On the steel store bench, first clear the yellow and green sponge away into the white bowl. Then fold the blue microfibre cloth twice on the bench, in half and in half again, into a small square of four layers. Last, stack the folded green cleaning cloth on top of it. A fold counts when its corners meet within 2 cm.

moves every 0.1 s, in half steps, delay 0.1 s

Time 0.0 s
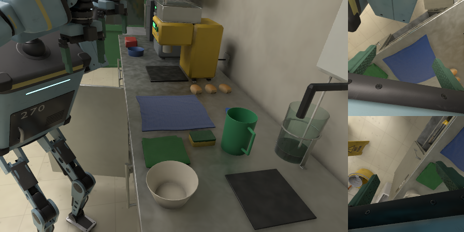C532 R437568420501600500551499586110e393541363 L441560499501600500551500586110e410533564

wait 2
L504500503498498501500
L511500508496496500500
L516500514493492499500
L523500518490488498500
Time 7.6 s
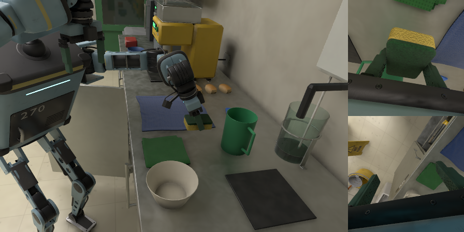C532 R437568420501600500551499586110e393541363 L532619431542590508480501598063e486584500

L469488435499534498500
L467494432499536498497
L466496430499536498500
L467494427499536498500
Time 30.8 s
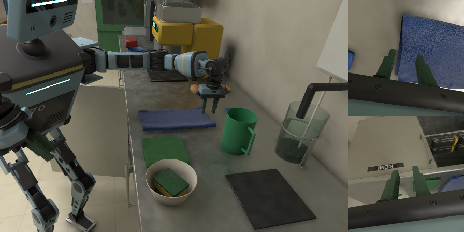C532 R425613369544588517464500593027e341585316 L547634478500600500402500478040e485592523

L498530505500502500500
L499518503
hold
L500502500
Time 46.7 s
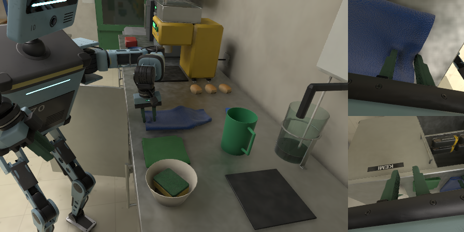C532 R425613369544588517464500593027e340585316 L482642465511599503403511478034e480592541

L498506501
L498506501
hold
L498506501499500503490
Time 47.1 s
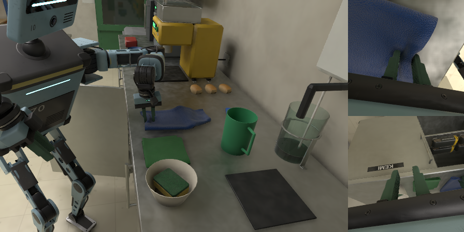C532 R425613369544588517464500593027e340585316 L482642465511599503403511478024e480592540

L498506501499500503490
L498506501501500502493
L498506501501500502493
L498508501501500502495
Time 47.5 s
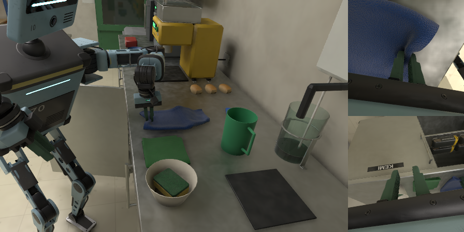C532 R425613369544588517464500593027e340585316 L482642465511599503403511478010e480592541

L498506501501500502495
hold
hold
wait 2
L505480502
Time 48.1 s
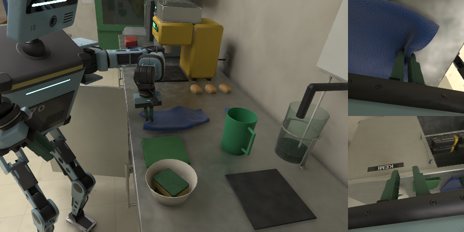C532 R425613369544588517464500593027e340585316 L482642465511599503403511478009e480592541

L511452503499502503500
L518436504
L523434506
L531428507499500498500
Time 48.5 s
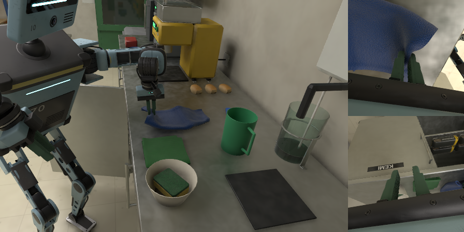C532 R425613369544588517464500593027e340585316 L485632465510600502403510478009e480589541

L538424507500500496500
L541424510e498468496
L544424511501500497500e495456496
L548426511500500496500e493448495
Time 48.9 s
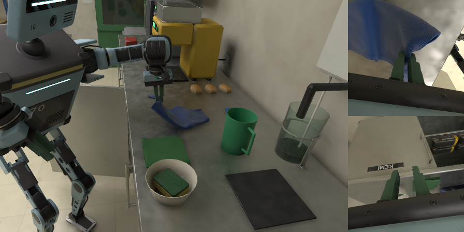C532 R425613369544588517464500593027e340584316 L493615467511599502403512478009e479584540

L551430512502500495500e492448493
L553430511502500495500e494458489
L556434512501500493500e495462487
L558436513e494462488
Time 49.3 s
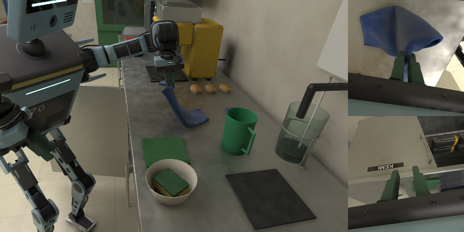C532 R425613369544588517464500593027e340585316 L504600470514599503404515478009e478573539

L559436514501500493500e495462482
L557442513
L554450513501500493500
L554454513501502493500
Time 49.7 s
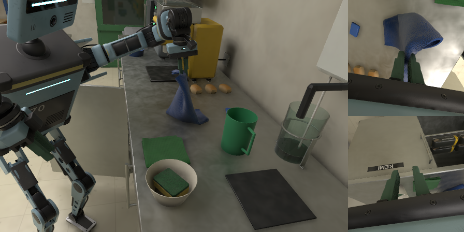C532 R425613369544588517464500593027e340584316 L517587472518598504404518478009e477566535

L554456513502502495500
L556456512502500495500
L553460511501500493500
L531476508
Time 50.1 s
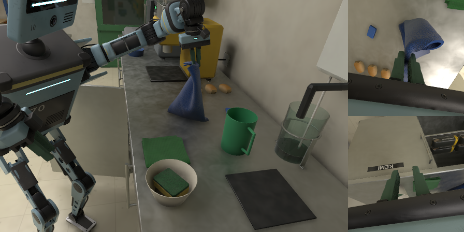C532 R425613369544588517464500593027e340585316 L528577475521598505405522479009e477562529

L511492503
hold
hold
hold
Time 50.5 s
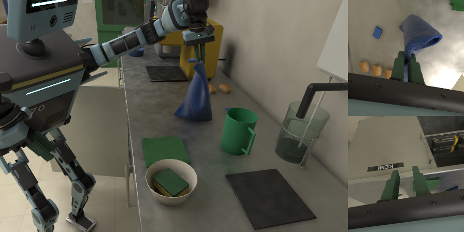C532 R425613369544588517464500593027e340585316 L531575476523597505405523479009e477560527

hold
hold
hold
hold
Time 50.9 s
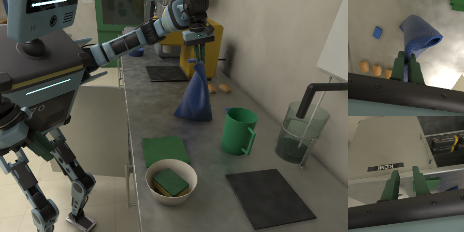C532 R425613369544588517464500593027e340585316 L531575476523597505405523479009e477560527

hold
hold
hold
hold
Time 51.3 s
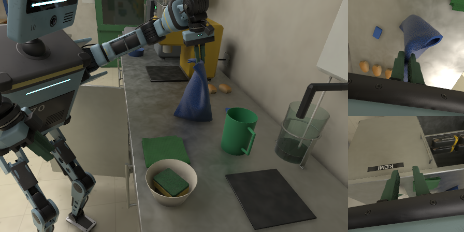C532 R425613369544588517464500593027e340585316 L531575476523597505405523479009e477560527

hold
hold
hold
hold
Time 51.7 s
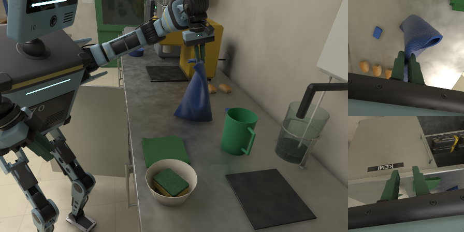C532 R425613369544588517464500593027e340585316 L531575476523597505405523479009e477560527

hold
hold
hold
hold
L505480502501498497500
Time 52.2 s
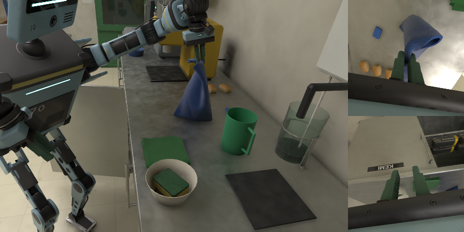C532 R425613369544588517464500593027e340585316 L531575476523597505405523479009e477560527

L510462502502498495500
L514454502502500495500
L517456502502500495500
L525462505502500495500
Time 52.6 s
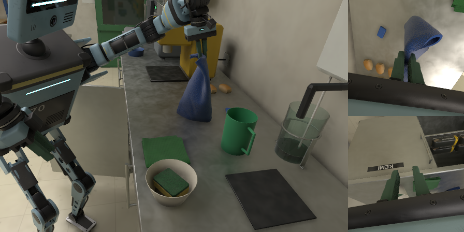C532 R425613369544588517464500593027e340585316 L532570476525597505406525478009e477557524

L531470507503500494500
L535480507502500495500
L538488507501500493500
L539492509
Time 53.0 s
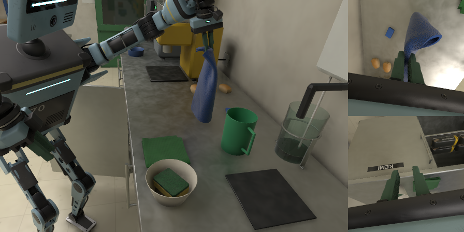C532 R425613369544588517464500593027e340585316 L539562477528596507407529479009e476553517

L539494509502500495500
L540494508
L538494507500500496500
L522496504
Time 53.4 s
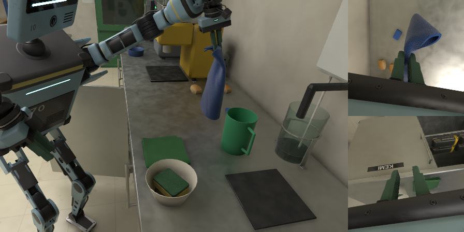C532 R425613369544588517464500593027e340585316 L547561479531595507407531479009e475551509

L508498503
hold
hold
hold
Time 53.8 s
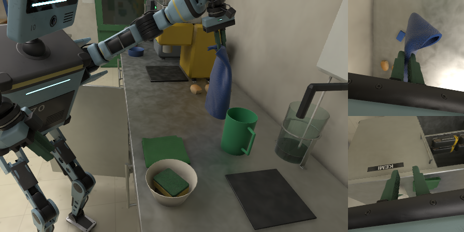C532 R425613369544588517464500593027e340585316 L550560480532595507408533479009e475551506

hold
hold
hold
hold
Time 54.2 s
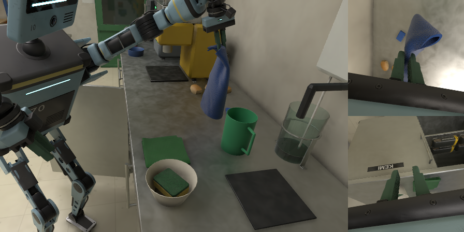C532 R425613369544588517464500593027e340585316 L550560480532595507408533479009e475551506

hold
hold
hold
hold
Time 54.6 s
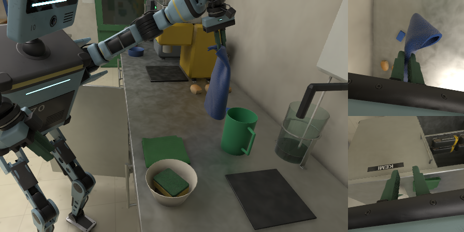C532 R425613369544588517464500593027e340585316 L550560480532595507408533479009e475551506

hold
hold
hold
hold
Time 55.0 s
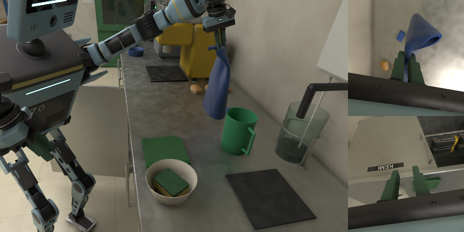C532 R425613369544588517464500593027e340585316 L550560480532595507408533479009e475551506

hold
hold
hold
hold
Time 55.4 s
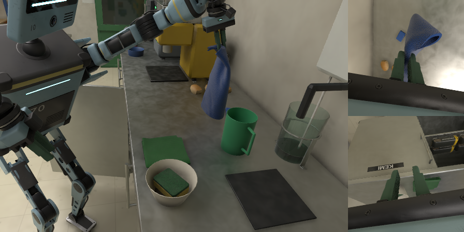C532 R425613369544588517464500593027e340585316 L550560480532595507408533479009e475551506

hold
hold
hold
hold
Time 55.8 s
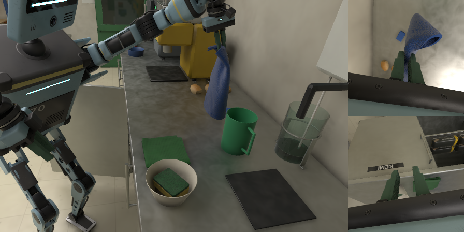C532 R425613369544588517464500593027e340585316 L550560480532595507408533479009e475551506

hold
hold
hold
hold
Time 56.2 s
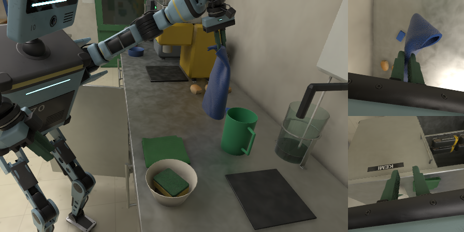C532 R425613369544588517464500593027e340585316 L550560480532595507408533479009e475551506

hold
hold
hold
hold
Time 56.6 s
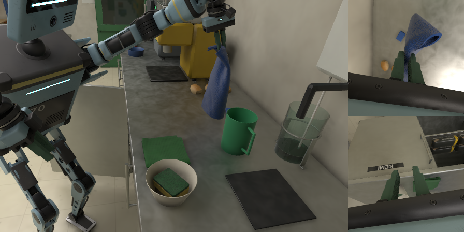C532 R425613369544588517464500593027e340585316 L550560480532595507408533479009e475551506

hold
hold
hold
hold
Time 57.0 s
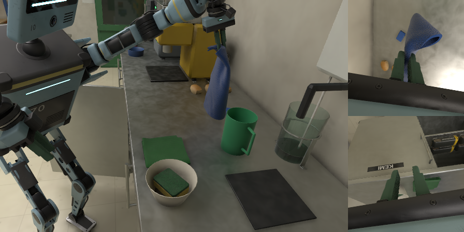C532 R425613369544588517464500593027e340585316 L550560480532595507408533479009e475551506

hold
hold
hold
hold
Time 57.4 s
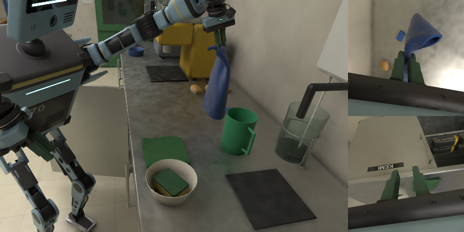C532 R425613369544588517464500593027e340585316 L550560480532595507408533479009e475551506

hold
hold
hold
hold
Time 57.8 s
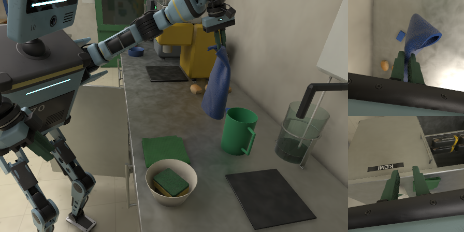C532 R425613369544588517464500593027e340585316 L550560480532595507408533479009e475551506

hold
hold
hold
hold
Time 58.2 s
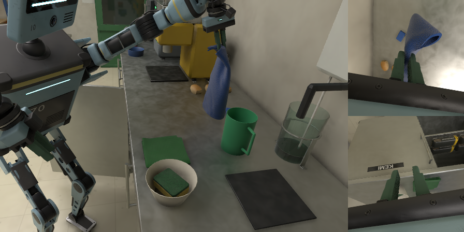C532 R425613369544588517464500593027e340585316 L550560480532595507408533479009e475551506

hold
hold
hold
L487516498
L472534494502498499500
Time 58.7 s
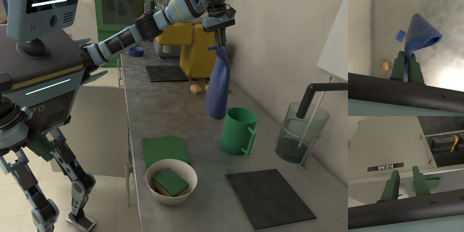C532 R425613369544588517464500593027e340585316 L550560480532594507408533479009e475551506

L461542493
L455538492499500503500
L452534489
L449534488499500503500e498514544
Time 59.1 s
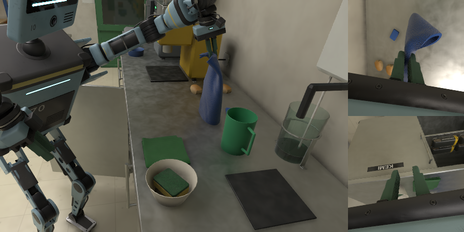C532 R425613369544588517464500593027e340585316 L542569478532594508408533479009e477556520

L449534488499500503500
L450532490
L451534487499500503500
L451538487
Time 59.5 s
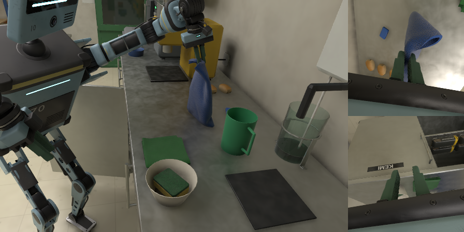C532 R425613369544588517464500593027e340585316 L531576476531595507408532479009e477560529

L449538488
L449538488499500503500
L449538488500500504500
L451538487
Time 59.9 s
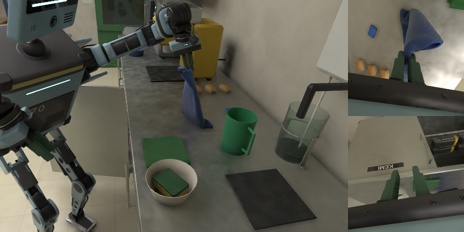C532 R425613369544588517464500593027e340585316 L521584473531595507407531478009e477564535

L451538487
L450538490
L449538488500500504500
L451538487
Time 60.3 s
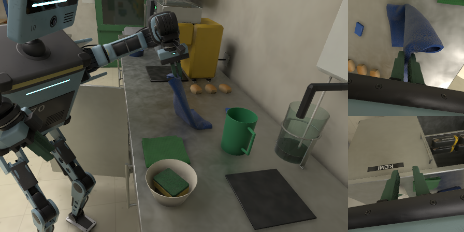C532 R425613369544588517464500593027e340585316 L509593471529595507407530479009e476567538

L451540487
L449540488499500503500
L449538488500500504500
L454536490e500500500
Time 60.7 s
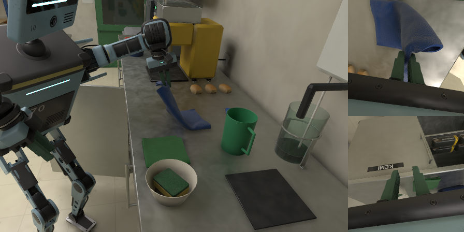C532 R425613369544588517464500593027e340585316 L498602468527596506406528478009e477570539

L471524492
hold
hold
hold
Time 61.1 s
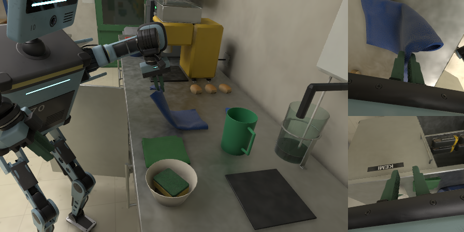C532 R425613369544588517464500593027e340585316 L493606467526596506406527479009e477570539

hold
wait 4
L502520499497498511500
L508540498495498521500
L524540503493500526500
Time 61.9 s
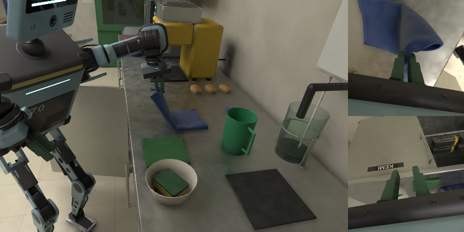C532 R424613369544588517464500593027e340584316 L493608467521598505405522478009e477571539

L541526506492500529500
L552514509491500530500
L559510510491500530500
L564510510492500529500
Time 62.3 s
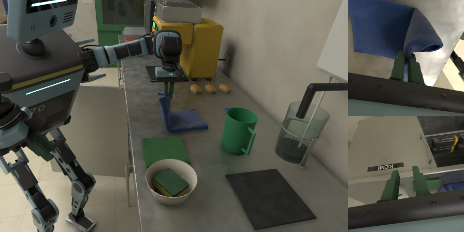C532 R425613369544588517464500593027e340585316 L503614468500600500403500477009e478576540

L564514510493500526500
L560520512492500524500
L556524512494500523500
L536518508496500513500
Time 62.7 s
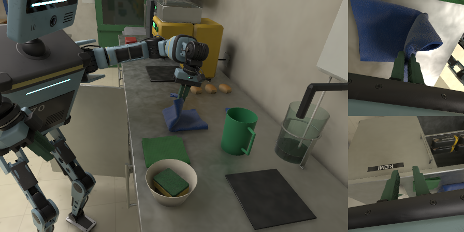C532 R425613369544588517464500593027e340585316 L516617470479598495405478478008e481579535

hold
hold
hold
hold
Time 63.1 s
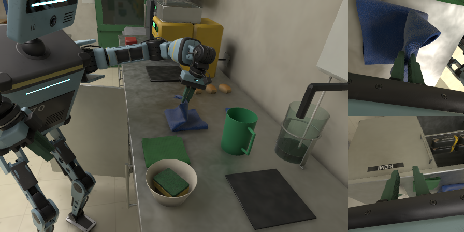C532 R425613369544588517464500593027e340585316 L519619471476597494406475478008e482581532

L500500500501500502500
hold
hold
hold
hold
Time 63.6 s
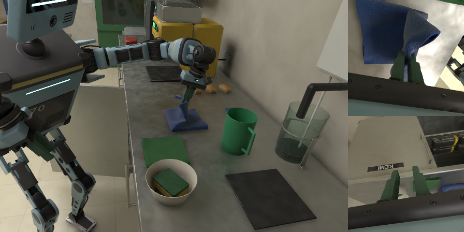C532 R425613369544588517464500593027e340585316 L519619471475597494406474478008e482581532

L517524502
L531546507
L531554507500500500500
L525550505501500497500
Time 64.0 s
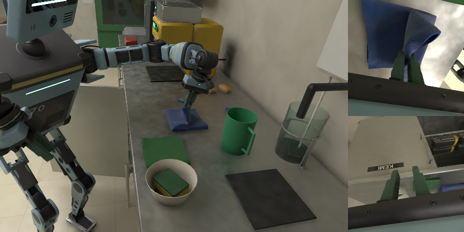C532 R425613369544588517464500593027e340585316 L523625472475597494406474478008e483583530

L518548504e503510496
L513542502501500497524
L507526501
L502510499499500498500
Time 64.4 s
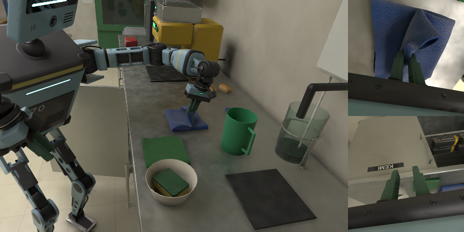C532 R425613369544588517464500593027e340585316 L526635473476597495406476478018e484585529

hold
L501500502501500497500
L513502504503500485500
L526502507507500474500
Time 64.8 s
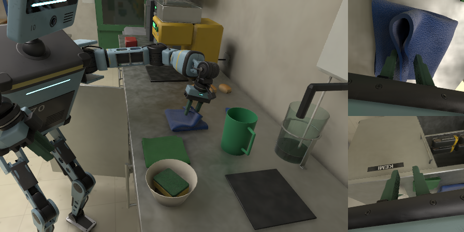C532 R425613369544588517464500593027e340585316 L527635473477597495405477478032e484586529

L531502508507498474500
L536502508504500482500
L536502508502500490500
L532496506
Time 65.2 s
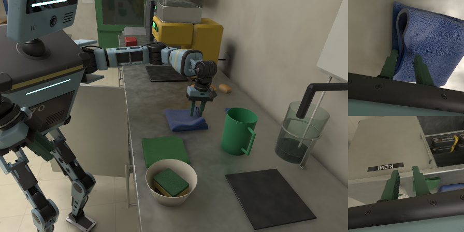C532 R425613369544588517464500593027e340585316 L534636474495600499403495478032e483585531

L518468495501500497500
L499442480502500495500
L481440458503500489500
L472454442503500485500
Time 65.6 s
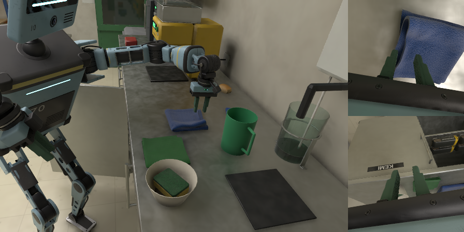C532 R425613369544588517464500593027e340585316 L536628472498600500403498477032e484582528

L470462434505500484500
L470466439505500484500
L480478461
hold
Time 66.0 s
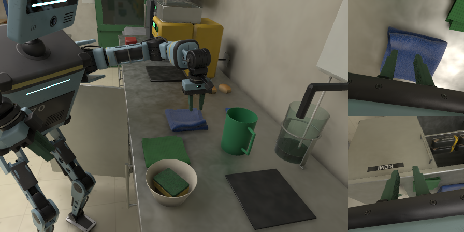C532 R425613369544588517464500593027e340585316 L530620459510599503403511478032e484578523

L500502500500500500500
L501502502
L503502505
L517508532499500503500e496498518
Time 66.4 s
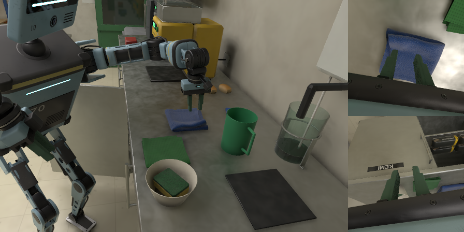C532 R425613369544588517464500593027e340585316 L530620459511599503403511477032e484577522

L533516564498500505500
L541520580497500506500
L540522581497500508500
L539520579499500507500
